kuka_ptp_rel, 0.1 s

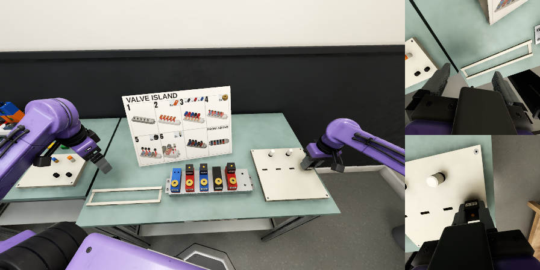R joints 102 54 65 88 -56 -89 41, 554 -323 42, 0 0 -100, 29 -96 0, 27. L joints 134 114 63 132 -34 -147 62, 312 436 148, 0 0 -100, -32 -95 0, 92. Torso joints 712. Base. Head 14 49. Camera 127 19 605, 64 16 -75, 25 -97 0

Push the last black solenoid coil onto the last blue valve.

R: PTP_REL {A1 -0.20, A2 0.27, A3 1.44, A4 0.13, A5 0.41, A6 -1.65, A7 0.79}
R: GRIP(0.0)
L: PTP_REL {A1 0.64, A2 0.60, A3 -1.39, A4 0.16, A5 -1.48, A6 0.58, A7 -0.72}
SET_torso({t1 5.3})
